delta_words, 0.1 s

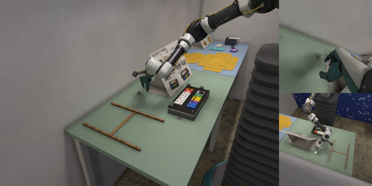R 15 520 1005, 7 99 12, -41 -9 91, 23, tips 15 20 124, 15 74 126, 6 43 74, -10 41 66, -21 39 60. Base. Camera 599, -2 48 87, 100 4 0

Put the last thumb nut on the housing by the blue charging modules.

R left 22 down 3 away 33 tipnear 2 cw 4 tipleft 1 close 1t500500500i501500500m500501500r500500499l500500500 B500500500
